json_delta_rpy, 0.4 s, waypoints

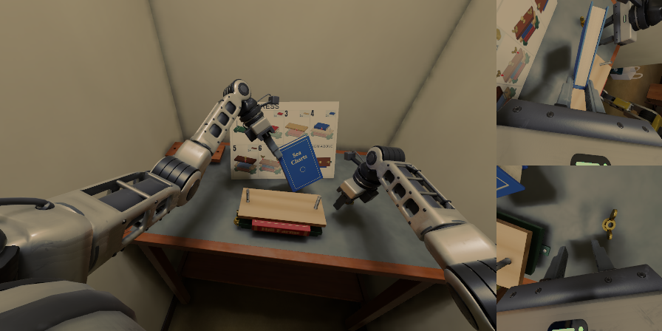R 606 -63 59, 12 15 -98, 80 -60 0, 44. L 583 171 195, 4 -61 -79, -75 -54 38, 22. Base. Head 26 40. Camera 117 38 542, 69 34 -64, 44 -90 0

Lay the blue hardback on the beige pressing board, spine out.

{"right": {"position": {"x": -0.2, "y": 0.0, "z": 0.2}}, "left": {"position": {"x": -32.6, "y": 7.7, "z": 5.4}, "rotation": {"roll": -17.3, "pitch": 11.6, "yaw": 13.6}, "grip": 0.00}, "base": {"forward": 0.1, "left": -0.1, "turn_left": 0.0}}
